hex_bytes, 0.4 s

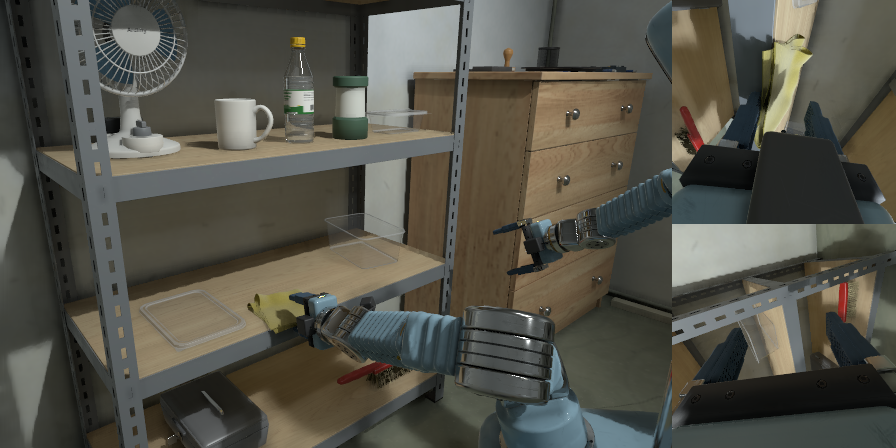R 424 417 1135, -57 47 68, 31 88 -36, 94. L -74 470 911, -51 25 82, -13 -97 21, 56. Camera 942, 0 29 96, 100 0 0

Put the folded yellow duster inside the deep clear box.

8008008008008008000007FF83380D8068027F8C52
